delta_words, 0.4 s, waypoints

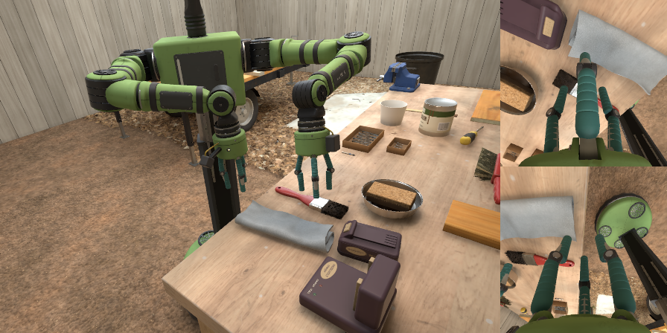R -66 439 678, 7 100 -5, -100 7 4, 43. L 130 427 612, 4 96 -29, -93 -7 -36, 65. Camera 529, -4 50 87, 100 8 0

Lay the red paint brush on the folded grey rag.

R left 60 up 20 away 10 tipnear 1 tipright 2 L left 30 away 70 tipaway 9 cw 18 tipright 2
